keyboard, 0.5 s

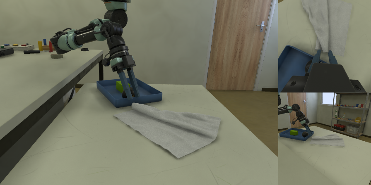R -14 244 703, 34 89 -32, -69 0 -72, 27. Camera 1019, 1 32 95, 100 -2 0

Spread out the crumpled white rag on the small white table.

> d5 f24 s10 i1 q4 j1 z2
